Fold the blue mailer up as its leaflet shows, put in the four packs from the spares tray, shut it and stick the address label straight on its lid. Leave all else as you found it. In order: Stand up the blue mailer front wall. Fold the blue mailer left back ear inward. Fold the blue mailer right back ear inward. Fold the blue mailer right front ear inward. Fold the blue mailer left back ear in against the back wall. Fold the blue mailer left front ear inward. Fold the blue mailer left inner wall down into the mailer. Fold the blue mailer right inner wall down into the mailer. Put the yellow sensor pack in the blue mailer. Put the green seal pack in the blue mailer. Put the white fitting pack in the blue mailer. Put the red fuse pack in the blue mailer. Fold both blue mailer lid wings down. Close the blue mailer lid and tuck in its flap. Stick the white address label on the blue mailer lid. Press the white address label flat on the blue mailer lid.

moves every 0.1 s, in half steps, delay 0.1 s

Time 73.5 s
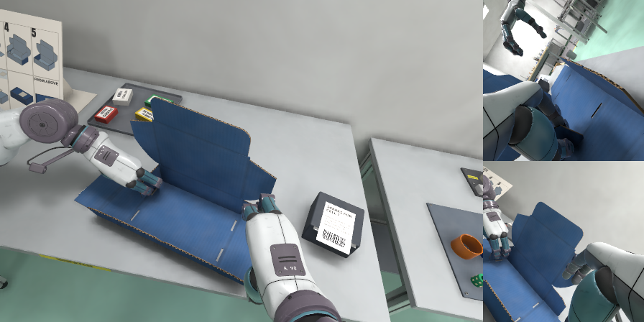C548 R518603293496593536497464593095t521500653i530616655m505616654e575541149 L457641348539588525417522552000t523454652i530437653m506435654e312610310

R533488502506506504500e496494480
R536488503508506503500
R538486504508508503500e496494478 Li502518491
R539494500507508506500e493496477
R539484502509506505500e494494474
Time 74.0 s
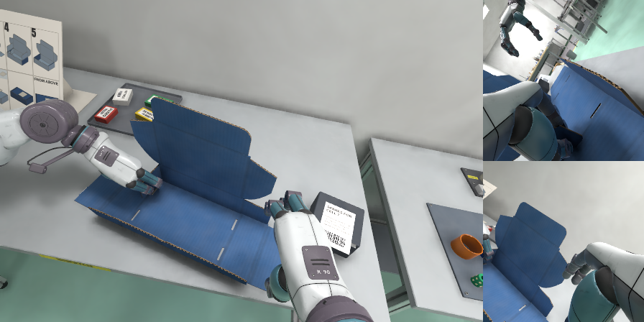C548 R527600294495591542504458591095t521500653i530616655m505616654e574540144 L457642348539588525417522552000t522454652i530437653m506435654e312609310

R541484501509506505500 Li498520489e502500499
R542486498509508505500e494498474 L500508500
R543490496507508508500e492496473
R544480498509506507500e492494473 Li500519490
R543488496509506507500e493508471
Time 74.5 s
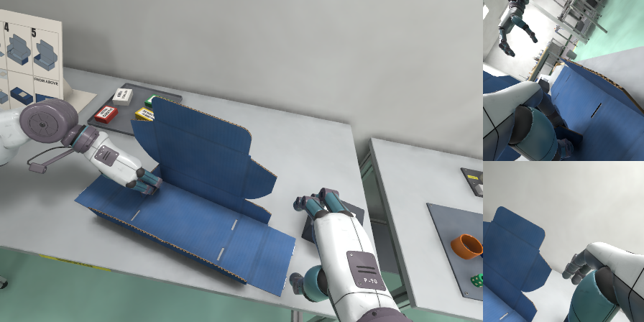C548 R537595294493587549512452587095t521500653i530616654m505616654e573539137 L457642348539588525417522552000t522454652i528437653m506435654e312610310

R543484496509506507500e493506472
R545490493510506509500e493510472
R543488494510506509500
R541490490510504509500e492514473
R541494490510504509500e492514473
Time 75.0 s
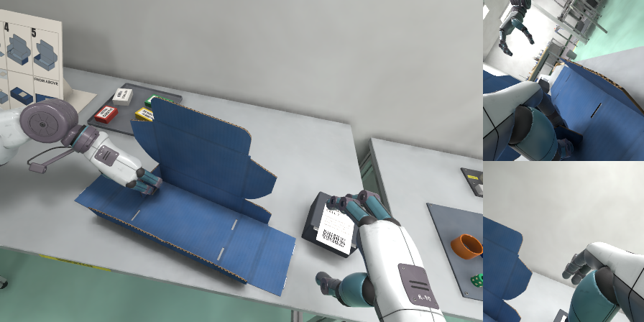C548 R548591292489582557520446582095t521500653i530616654m505616654e571541130 L457642348539588525417522552000t523454652i528437653m506435654e312609310

R539490491511504511500
R535494490509502512500e493518477
R535496490509502512500e494518479 Lt506478492
R532496489511502511500
R530500490509500512500e494526481
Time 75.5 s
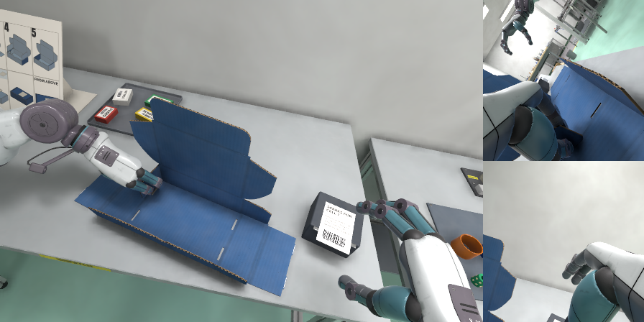C548 R558589290482574565528441575095t521500653i530616654m505616654e569548123 L457642348539588525417522552000t522454652i528437653m506435654e312609310

R526502490509498512500 Le503506501
R523502493509498512500
R519506493508498514500
R517498495508496514500
R513510495507496512500e498526494
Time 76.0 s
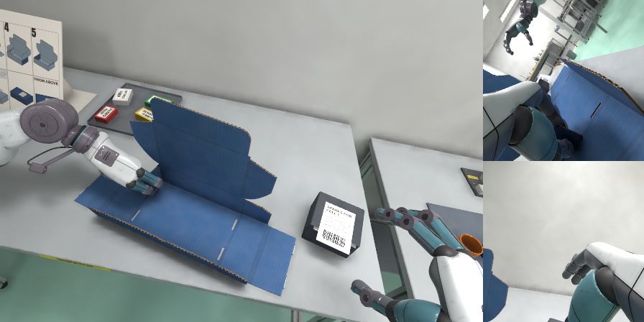C548 R563589288474567569532439572095t521500653i530616654m505616654e568553120 L457642348539588525417522552000t522454652i528437653m506435654e312610310

R509514496507494512500 Lt505479492
R507514497505494513500
R504514500505492513500
R501512504505492513500
R498516505503490514500
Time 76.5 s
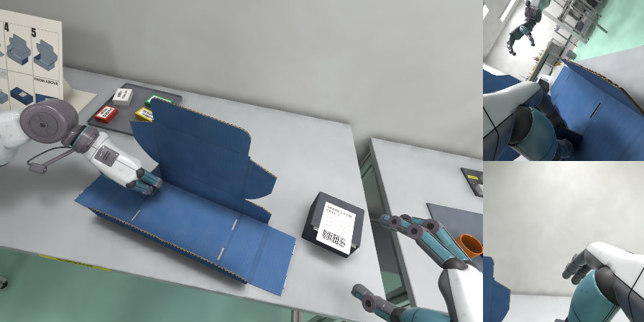C548 R565592287462560571536439571095t521500653i530616654m505616654e567561119 L457642348539588525417522552000t522454652i528437653m506435654e312610310

R492520507503488514500
R492520507503488512500
R488520507500488511500
R488518507500488511500e504518516
R485518510500488511500
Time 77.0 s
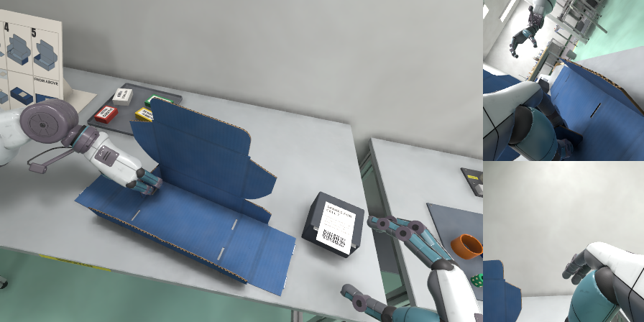C548 R562596288450554567535441573095t521500653i530616654m505616654e568569122 L457642348539588525417522552000t522454652i528437653m506435654e312610310

R485518510499488509500
R483520511497488510500
R481518512497488510500e507514523
R481518512497488508500
R479516513496486506500
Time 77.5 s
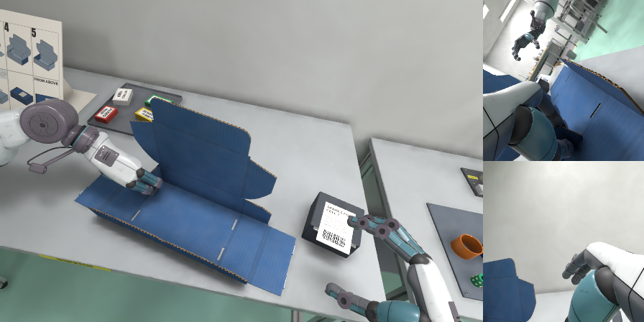C548 R557600291438550560531445578095t521500653i530616654m505616654e569574127 L457642348539588525417522552000t522454652i528437653m506435654e312610310

R479518513496486506500e506510526
R481516512496488506500 Lt504479492
R480514510496488506500
R480518510493488505500e507508523
R482514509493488505500
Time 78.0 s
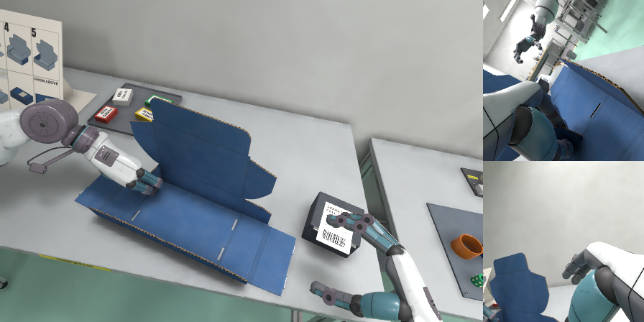C548 R551605293429549551525450583095t521500653i530616654m505616654e571577134 L457642348539588525417522552000t522454652i528437653m506435654e312609310

R482512509493488505500e507500523
R482512509494490502500
R484512508494490502500
R486514508494490502500e504500520
R488512507494492502500
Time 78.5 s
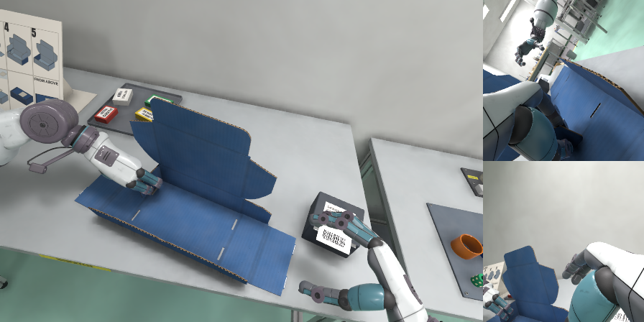C548 R546608295423549541518455588095t521500653i530616654m505616654e572578140 L457642348539588525417522552000t522454652i528437653m506435654e312610310

R488508507494492502500
R487510505494492500500
R491506506496494500500e506494515
R491508504496494500500
R493506505496494501500
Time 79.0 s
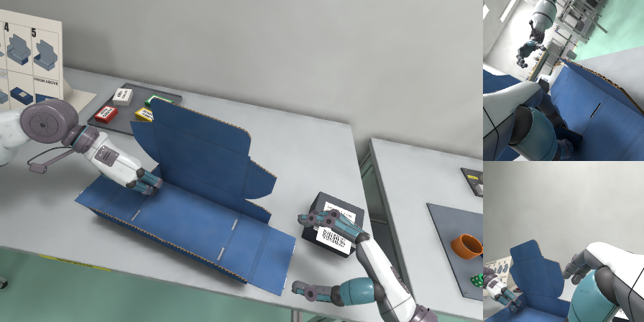C548 R543610296420550533512459590095t521500653i530616654m505616654e573578144 L457642348539588525417522552000t522454652i528437653m506435654e312609310

R493506505496496501500
R494506502496496501500
R496504501
R499504503497498499500e502492506
R499502503
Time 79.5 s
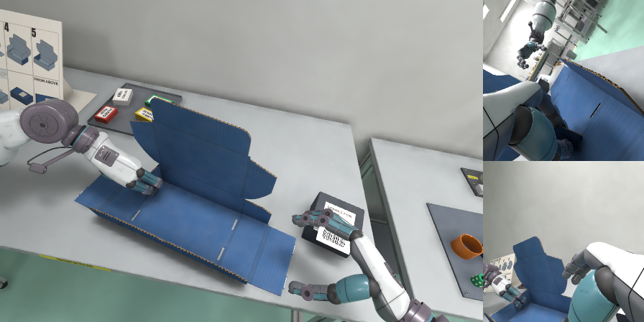C548 R541611296418550529509462592095t521500653i530616654m505616654e574578147 L457642348539588525417522552000t522454652i528437653m506435654e312610310

R498500501
Lt503479492
hold
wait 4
R499500503
hold
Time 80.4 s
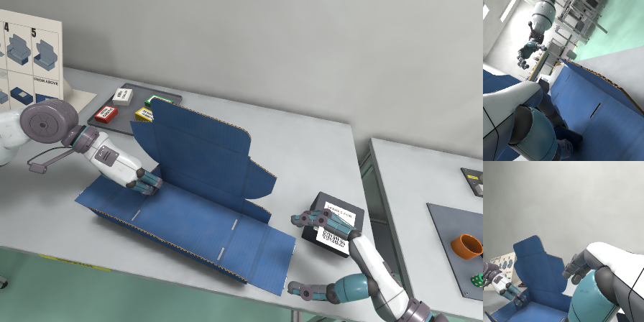C548 R541611296419551529509462592095t521500653i530616654m505616654e574577147 L457642348539588525417522552000t522454652i528437653m506435654e312610310

hold
hold
R499504524497502493500t500498500i500501500m500501500
R498506548497506486500t500499500
R494508567494510481500t500496500i500503500m500503500
R492514572493512477500t500499500i500501500m500501500
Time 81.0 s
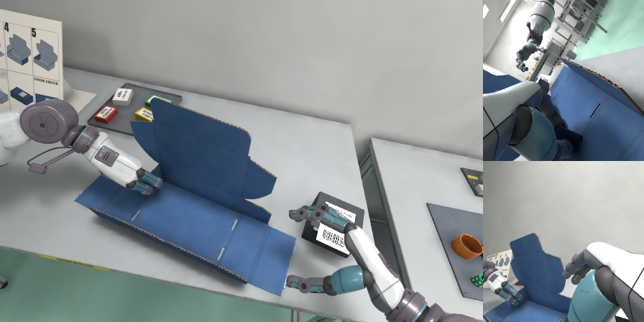C548 R540612301421555529509463593097t521499653i530617655m505617654e574577151 L457642348539588525417522551000t522454652i528437653m506435654e312610310

R488516578494510481500t500497500i500503500m500503500
R480524579497506488500i500502500
R466534572
R454544559
R442554543
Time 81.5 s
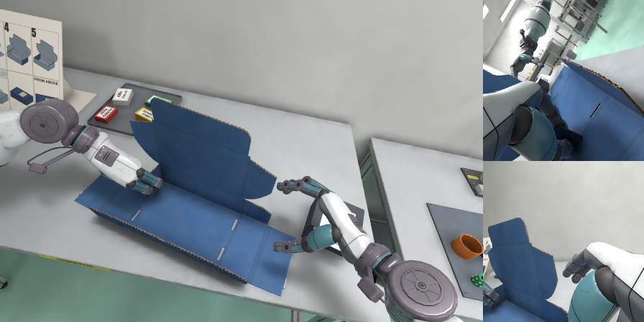C548 R536618320431565531510465593105t521495653i530620655m505620654e575578167 L457642348539588525417522552000t522454652i528437653m506435654e312610310

R437560531501502502500t501502500i500499500m500499500
R441560525501500508500
R447556523502496516500i500498500m500498500
R455552522503494518500t500501500
R462546517504494516500t500503500i500498500m500498500
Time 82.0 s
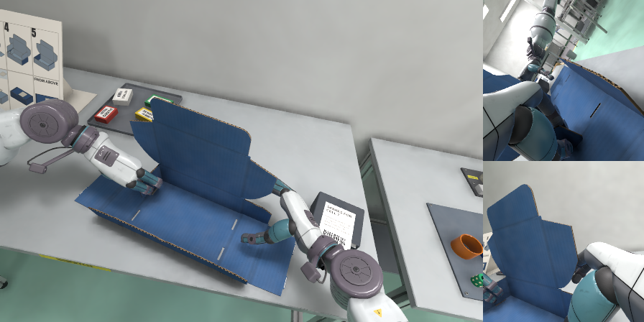C548 R521632328427561531511466593101t522497653i530619655m505619654e572589177 L457642348539588525417522552000t522454652i528437653m506435654e312610310

R473538513i500499500 Lt502479493
R481532507t500508501i500495501m500497501
R493522503t500502500i500498500
R498516501t499504500i500496500m500495500
R500516500t497503500i500497500m500495500
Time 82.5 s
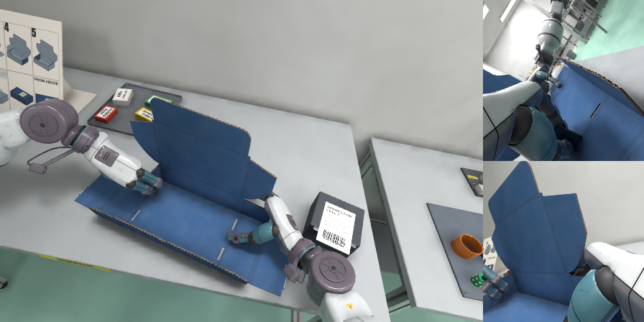C548 R514640331422555530511465593091t524504654i530615655m505616655e568600181 L457642348539588525417522552000t521454652i528437653m506435654e312610310

R498516501t496503500i500496500m500495500
R496514501i500496500m500496500
Ri500496500
Rt495513499i500493500m500495499
Rt496526498i500485500m500492499
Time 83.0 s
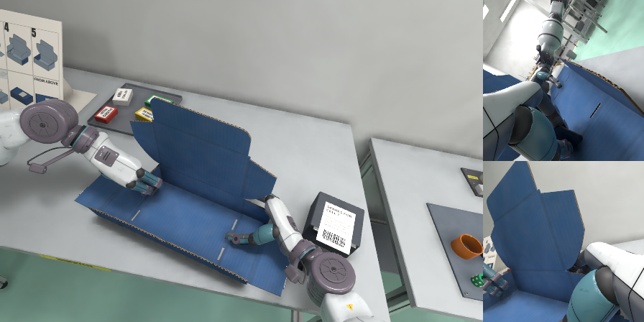C548 R515642331422555529511466593082t528507654i530609655m506609655e568600182 L457642348539588525417522551000t521454652i528437652m506435654e312610310

R497510503t494499500i500501500m501500500 Lt502484495i500515493m500505498
Rt495488500m500503501 L501504502t501495499i500505498m500502499
R499504498504500499500t496481500i500508499 L499502503t500501500i501500500m500500499
Rt494483499i500502499 L496498501i502499500m500499500
Rt493483499 L490496497t500499500i501501500m500501500
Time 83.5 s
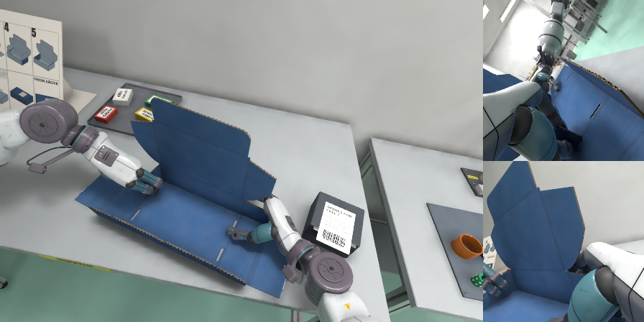C548 R514642331422555530511465593070t526518653i530608655m506607655e568601182 L456642348539588525417522552000t521456653i528436653m506434654e312610310

Rt491483499 L483492496t501499500i500501500m500501500
Rt490484499 L477492496t501501499i500498499m500499499
Rt488485499i500500501 L463492493504492499500t501505500i499492500m501495499
Rt487486498 L450494492507484497500t501510500i500487501m501489498
Rt485488498 L449496503511482496500t501514500i501485502m501485499
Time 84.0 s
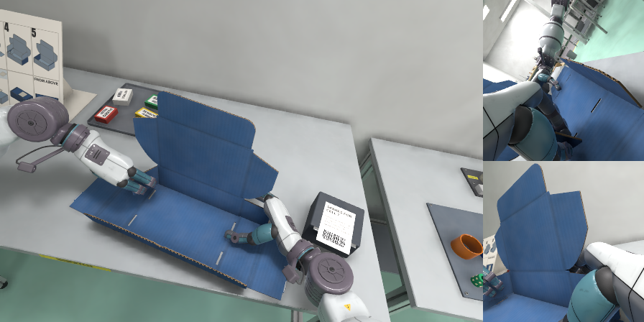C548 R514642331422555530511465593079t528509654i530608654m506608655e568601181 L451640346539588526416522550007t521459653i528434652m506430655e306607308

R499512496t488492499m500499500 L462500517511484496500i501487501m500485499
Rt494503500i500496500m500497500 L475504529511486496500t500504501i501491501m500493501
Rt495511500i500492500m500495499 L482506535511486496500t500499501
Rt495516499i500489499m500495499 L486506536511484496500m499501501
Rt494511499i500495499m500498499 L492506535512484497500m499502500
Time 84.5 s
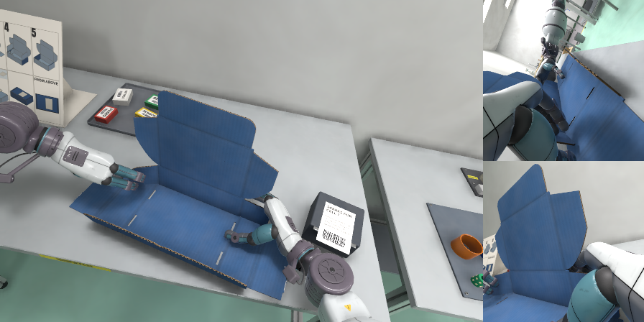C548 R514642331422555530511465593072t528512654i530604655m506605655e568601181 L442640351537584540411521540036t522471653i530415654m506413655e295603302

Rt494506499i500494500m500494500 L497504529512486497500
Rt496501499m500493500 L502504521512486497500
Rt496499500 L503502512m500501500
Rt496498500m500496500
hold
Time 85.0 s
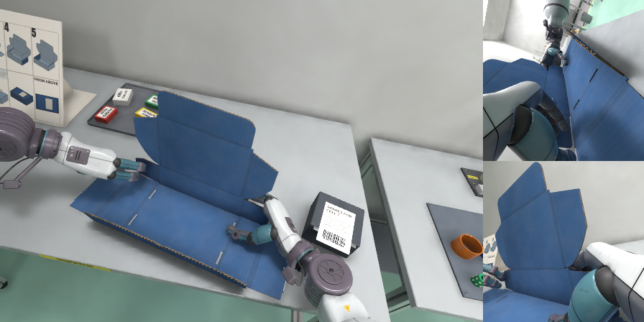C548 R514643331422555530511464593053t526524653i529598655m506596654e567601181 L441640358534579552407520531034t522470654i530415655m505415655e294605300

Rt496497500
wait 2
Rt496496501i500498500 L499500498
Rm500501501
hold
Rt496496500
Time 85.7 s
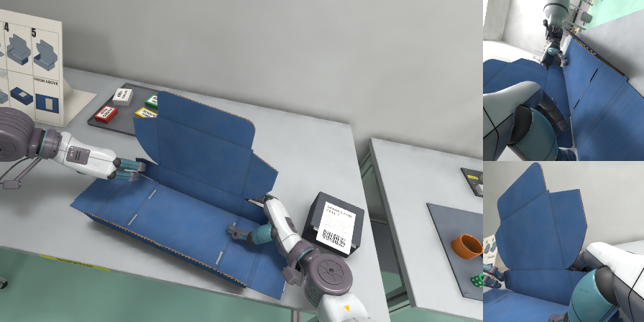C548 R514643331422555530511464593052t526524653i529597655m506594654e567601181 L441640358534578552407520531034t522470654i530415655m505415655e293604300

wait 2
R498510501499502498500 L497500497
R497512503499506498500 L493500494500498500500
R494510502504504494500t495494501i500501500m500502500 L492500490502498499500
R493508498511500489500t494496501i500499500m500501500 L494504490504500499500
R491508495515496488500t494493501i500503500m500505500 L496506489e487492494
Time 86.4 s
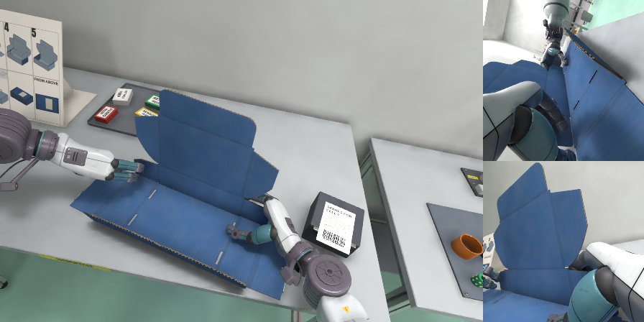C548 R515643331423556532513464592053t527523653i529597655m506596655e568601181 L440640357533578553407520530034t522470654i530415655m505415655e292604299

R493506492516496487500t492495500i501500500m500501500 L496506489503500501500
R493506492516496487500t490489500i501503500m500503500 L494506490504500500500
R492506490516494485500t488490500i501500500m500499500 L495508487
R492506490516494485500t486486500i501501500m500500499 L496508489504500499500
R494508491514494486500t485484500 L496508491
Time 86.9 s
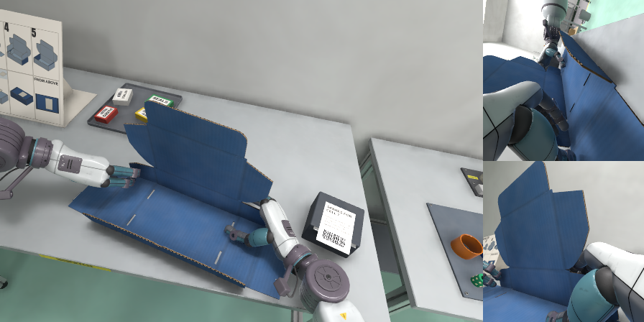C548 R513642330427558536506452588052t529527653i530599655m506599655e566606178 L438641354534576555407519531034t522470654i530415655m505415655e289603297

R498510494511496489500t485481499i500500499 L498506494
Rt484479499m500501500
Rt482477499
R501514497500498496500t481476499
R503514497t480474498
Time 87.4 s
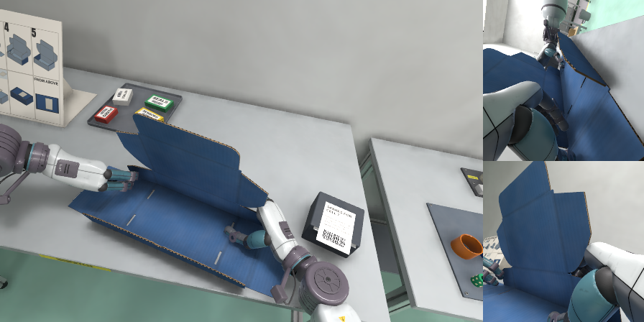C548 R512642329429559539501446584052t527526652i530599654m506599654e565608177 L437642352534575556407519531034t522470654i530415655m505415655e288603296

Rt480473498
Rt486480500
Rt494496501i500495500m500498500
Rt496507500i500489500m500495500 L503502501
Rt497516497i500484498m500492498 L503502503
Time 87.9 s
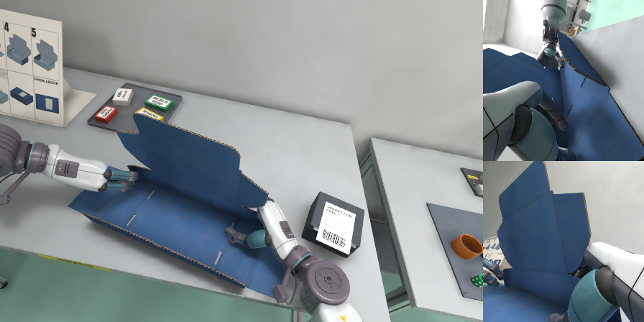C548 R513642329429559538501447585052t526526652i530599654m506599654e565608177 L437642352534575556407519531034t522470654i530415655m505415655e288603296

Rt495507499i500490499m500496499
Rt497503500i500490499m500494500
Rt498496502i500496500
Rt497494502i500497500
R497500499501502502500t498502500i500492499m500496500
